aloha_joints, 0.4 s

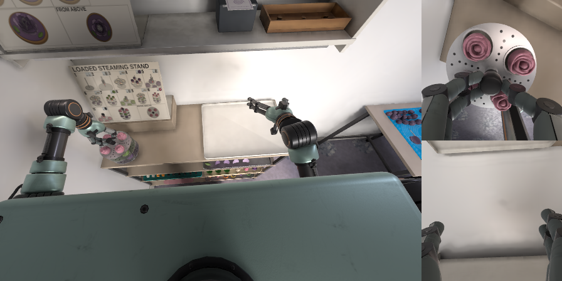R joints -18 19 140 3 -56 -73, 500 -269 1199, 91 0 -42, 0 100 0, 126, tips 0 -75 146, 12 74 147, -12 74 147. L joints 9 43 91 43 -100 111, 452 474 1036, 0 0 -100, 36 -93 0, 20, tips 0 19 145, 12 -19 146, -12 -17 146. Torso joints 918. Base. Camera 114 -4 1658, 43 -3 -90, -7 -100 0
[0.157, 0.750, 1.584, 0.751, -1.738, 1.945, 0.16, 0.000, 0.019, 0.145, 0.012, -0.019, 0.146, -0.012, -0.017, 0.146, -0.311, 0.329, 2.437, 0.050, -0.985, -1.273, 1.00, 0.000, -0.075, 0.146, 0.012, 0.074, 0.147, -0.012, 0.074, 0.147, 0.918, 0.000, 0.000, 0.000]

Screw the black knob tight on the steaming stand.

[0.156, 0.748, 1.580, 0.749, -1.729, 1.034, 0.04, 0.000, -0.004, 0.135, 0.012, 0.000, 0.139, -0.012, 0.000, 0.140, -0.307, 0.325, 2.433, 0.051, -0.986, -1.279, 1.00, 0.000, -0.075, 0.146, 0.012, 0.074, 0.147, -0.012, 0.074, 0.147, 0.918, 0.000, 0.000, 0.000]
